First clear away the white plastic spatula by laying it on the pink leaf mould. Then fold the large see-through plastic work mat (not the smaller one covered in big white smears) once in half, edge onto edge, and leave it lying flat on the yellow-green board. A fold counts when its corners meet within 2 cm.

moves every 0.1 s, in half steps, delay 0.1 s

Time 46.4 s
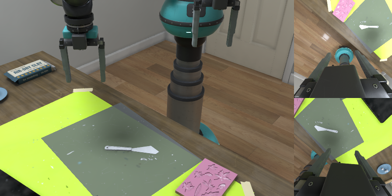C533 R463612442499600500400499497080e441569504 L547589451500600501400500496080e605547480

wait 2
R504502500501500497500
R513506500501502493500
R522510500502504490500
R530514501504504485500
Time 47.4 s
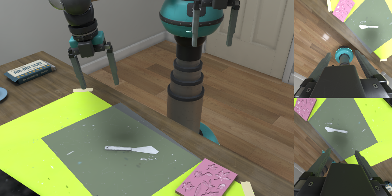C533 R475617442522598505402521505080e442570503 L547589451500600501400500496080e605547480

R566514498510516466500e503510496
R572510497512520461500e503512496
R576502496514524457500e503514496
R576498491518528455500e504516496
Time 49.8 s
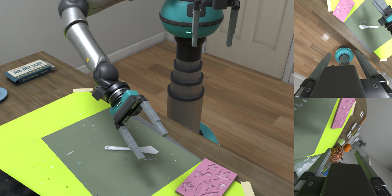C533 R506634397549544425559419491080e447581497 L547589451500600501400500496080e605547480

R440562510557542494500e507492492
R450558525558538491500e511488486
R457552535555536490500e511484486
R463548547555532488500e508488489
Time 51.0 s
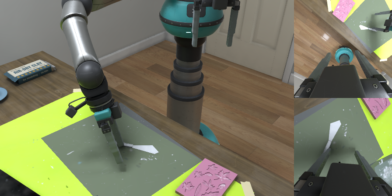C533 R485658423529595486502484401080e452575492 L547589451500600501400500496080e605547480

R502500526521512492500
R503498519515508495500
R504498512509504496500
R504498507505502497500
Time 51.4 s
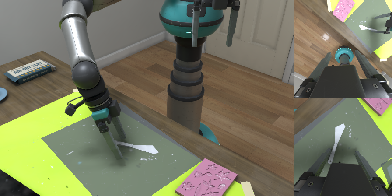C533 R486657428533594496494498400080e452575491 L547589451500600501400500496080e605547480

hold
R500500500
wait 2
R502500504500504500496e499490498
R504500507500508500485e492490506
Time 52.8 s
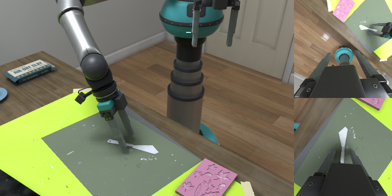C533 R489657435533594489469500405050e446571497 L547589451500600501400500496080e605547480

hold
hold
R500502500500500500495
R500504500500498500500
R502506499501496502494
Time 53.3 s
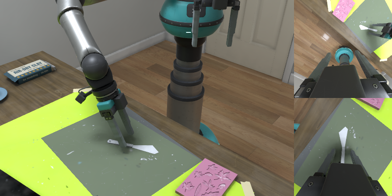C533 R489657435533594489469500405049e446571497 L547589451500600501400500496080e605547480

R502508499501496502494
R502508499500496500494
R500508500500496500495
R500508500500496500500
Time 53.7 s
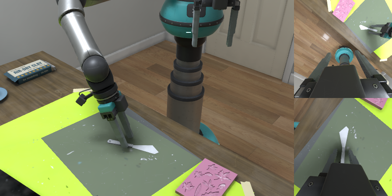C533 R490659435533594491472500404037e447572496 L547589451500600501400500496080e605547480

R500510500
R500512500
R500512500
R500512500
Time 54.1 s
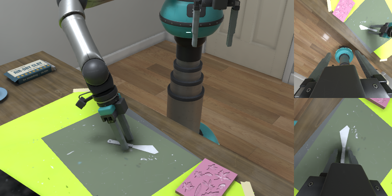C533 R490661435533594491474500404034e447573496 L547589451500600501400500496080e605547480

R500500500
hold
hold
hold
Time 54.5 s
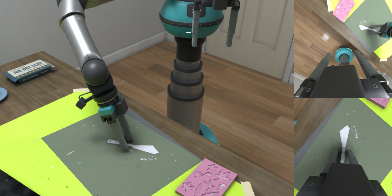C533 R490661435533594491474500403034e447573496 L547589451500600501400500496080e605547480

hold
hold
hold
R500500500500500500494
hold
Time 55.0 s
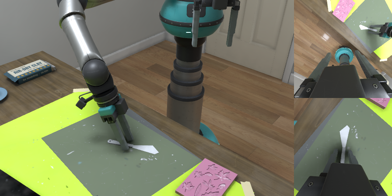C533 R490661435533594491474500403034e447573496 L547589451500600501400500496080e605547480

R500500500500500500494
R500500500500500500494
R500500500500500500494
R500500500500500500494
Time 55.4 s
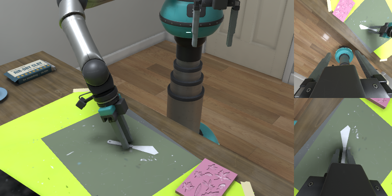C533 R490661435533594491474500403020e447573496 L547589451500600501400500496080e605547480

R500500500500500500494
R500500500500500500494
R500500500500500500495
hold
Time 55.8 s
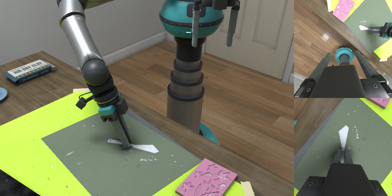C533 R490661435533594491474500403012e447573496 L547589451500600501400500496080e605547480

R500498500
R500484500500500500496
R500468500
R500450500
R500442500
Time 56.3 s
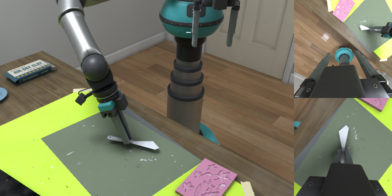C533 R490656435533594491474500404012e446572497 L547589451500600501400500496080e605547480

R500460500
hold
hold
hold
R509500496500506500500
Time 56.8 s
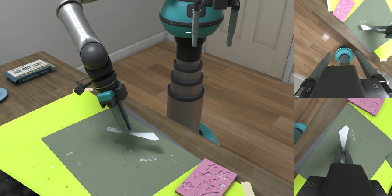C533 R490649435533594491474500404012e445568498 L547589451500600501400500496080e605547480

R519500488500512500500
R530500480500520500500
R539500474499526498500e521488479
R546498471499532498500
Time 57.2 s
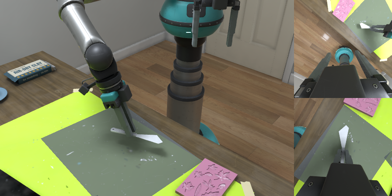C533 R493649433532594488465500406010e447568496 L547589451500600501400500496080e605547480

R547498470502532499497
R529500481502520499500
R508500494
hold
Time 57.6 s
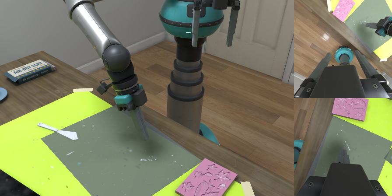C533 R502649427529594482447500415000e452566491 L547589451500600501400500496080e604547480

hold
R488500504500500500506
R473498509500500500509
R454496516
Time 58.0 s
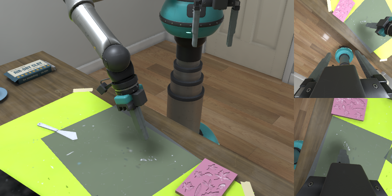C533 R501649427529594482446501416000e452566491 L547589451500600501400500496080e605547480

R435494521500498500507
R418494528
R410492529500498500507e458500554
R406492531e462498554
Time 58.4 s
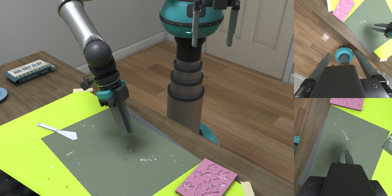C533 R488648432529594482447501415015e444567500 L547589451500600501400500496080e605547480

R406494531499498503507
R407494533
R406492531500498500507
R406492531
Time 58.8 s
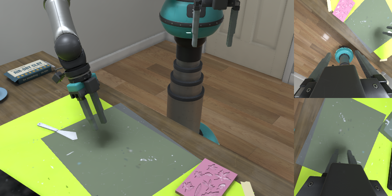C533 R467646439529594482448500414029e436568512 L547589451500600501400500496080e605548480

R407494533501500502507
R407494533
R409494532500498500506
R412504530
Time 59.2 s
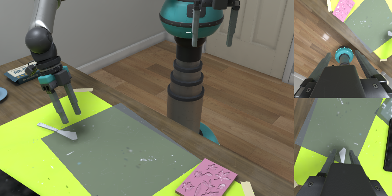C533 R447645446529594483449500414042e432570521 L547589451500600501400500496080e604547480

R421518526499498503500
R446538518
R470550508e503506483
R487546502e506504481
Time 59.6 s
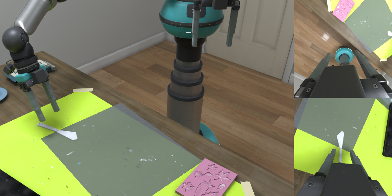C533 R431648451530594483450500413048e431572523 L547589451500600501400500496080e605547480

R496530500
R499516503
hold
hold
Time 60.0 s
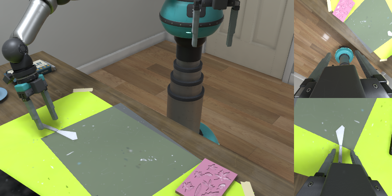C533 R429656452529594483450500413048e432573521 L547589451500600501400500496080e605547480

R502500499500500500497
R503502501
R503506501500500500496
R504506503
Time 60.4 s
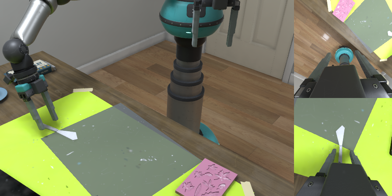C533 R429656452529594483450500413042e432573521 L547589451500600501400500496080e605547480

R505506502502498499496
R504506504
R504506504500498500496
R504506504
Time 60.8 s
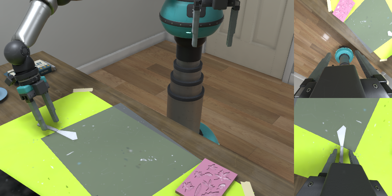C533 R430657453530594484451501413035e432573520 L547589451500600501400500496080e605547480

R504506503
R501508502
R500510500
R500512500
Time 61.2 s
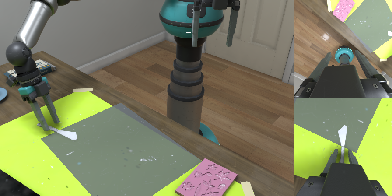C533 R431659453530594484451500413034e432573521 L547589451500600501400500496080e605547480

R500512500
R500512500
R500510500
R500500500
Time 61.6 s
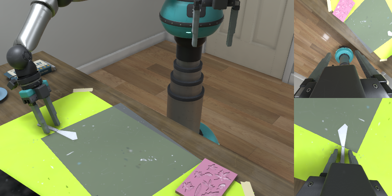C533 R431661453530594484451500413034e433574520 L547589452500600500400500496080e605547480

hold
hold
hold
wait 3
R500500500500500500494
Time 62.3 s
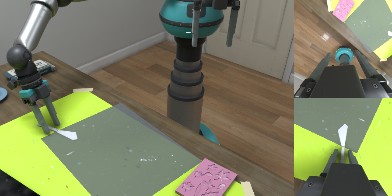C533 R431661453530594484451500413034e433574520 L547589451500600501400500496080e605547480

hold
R500500500500500500494
hold
R500500500500500500494
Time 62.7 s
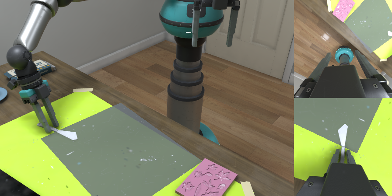C533 R431661453530594484451500413023e433574520 L547589451500600501400500496080e605547480

hold
R500500500500500500494
hold
R500500500500500500496
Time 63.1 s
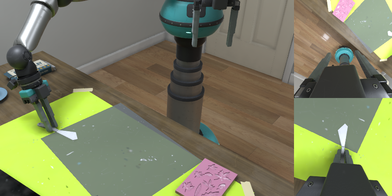C533 R431661453530594484451500413012e433574520 L547589451500600501400500496080e605547480

hold
R500498500500500500496
R500484500
R500468500
R500450500
R502442499
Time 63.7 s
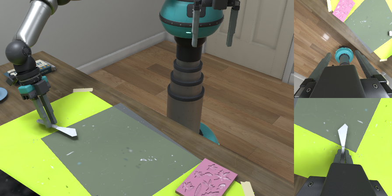C533 R431656453530594484451500413012e432573522 L547589451500600501400500496080e605547480

R500462500
hold
R500500500
hold
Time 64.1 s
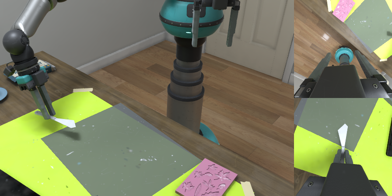C533 R431650453530594484451500413012e431571524 L547589451500600501400500496080e605547480

hold
hold
Re499508503 Le500500500
hold
R498500501e498512505 Le500498500
